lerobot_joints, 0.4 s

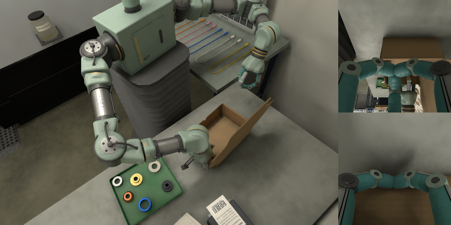R joints 76 33 -97 96 -123 80 73, 496 -121 21, 0 16 -99, -85 52 8, 6, tips 0 -8 134, 4 1 134, -17 10 131. L joints 63 61 -64 115 -109 90 52, 430 220 148, 0 -47 -88, 87 44 -23, 0, tips 0 7 132, 6 -3 133, -5 -3 133. Torso joints 366. Base. Camera 719 -405 869, -49 34 -80, 68 72 -12
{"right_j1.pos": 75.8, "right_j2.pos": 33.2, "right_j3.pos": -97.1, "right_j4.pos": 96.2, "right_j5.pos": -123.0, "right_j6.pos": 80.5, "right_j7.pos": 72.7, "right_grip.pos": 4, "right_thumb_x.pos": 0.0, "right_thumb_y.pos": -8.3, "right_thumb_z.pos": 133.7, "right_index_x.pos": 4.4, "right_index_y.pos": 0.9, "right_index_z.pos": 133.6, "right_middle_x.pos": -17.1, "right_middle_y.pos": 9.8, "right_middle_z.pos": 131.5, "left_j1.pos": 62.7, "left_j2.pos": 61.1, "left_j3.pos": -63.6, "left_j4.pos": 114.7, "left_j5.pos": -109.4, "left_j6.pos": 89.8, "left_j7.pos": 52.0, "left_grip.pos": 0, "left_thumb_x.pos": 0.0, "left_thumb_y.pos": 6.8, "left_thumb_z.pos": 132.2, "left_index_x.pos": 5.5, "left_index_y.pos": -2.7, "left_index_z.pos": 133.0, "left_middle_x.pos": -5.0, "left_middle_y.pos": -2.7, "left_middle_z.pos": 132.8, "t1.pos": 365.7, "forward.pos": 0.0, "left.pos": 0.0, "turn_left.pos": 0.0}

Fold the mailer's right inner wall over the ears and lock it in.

{"right_j1.pos": 75.7, "right_j2.pos": 33.3, "right_j3.pos": -97.0, "right_j4.pos": 96.2, "right_j5.pos": -122.9, "right_j6.pos": 80.4, "right_j7.pos": 72.7, "right_grip.pos": 38, "right_thumb_x.pos": 0.0, "right_thumb_y.pos": -36.7, "right_thumb_z.pos": 142.5, "right_index_x.pos": 33.3, "right_index_y.pos": 19.1, "right_index_z.pos": 141.8, "right_middle_x.pos": -33.8, "right_middle_y.pos": 19.5, "right_middle_z.pos": 142.0, "left_j1.pos": 62.7, "left_j2.pos": 61.1, "left_j3.pos": -63.6, "left_j4.pos": 114.7, "left_j5.pos": -109.4, "left_j6.pos": 89.8, "left_j7.pos": 52.0, "left_grip.pos": 0, "left_thumb_x.pos": 0.0, "left_thumb_y.pos": -2.3, "left_thumb_z.pos": 125.2, "left_index_x.pos": -7.6, "left_index_y.pos": 4.3, "left_index_z.pos": 122.0, "left_middle_x.pos": 9.0, "left_middle_y.pos": 5.3, "left_middle_z.pos": 121.7, "t1.pos": 365.8, "forward.pos": 0.0, "left.pos": 0.0, "turn_left.pos": 0.0}
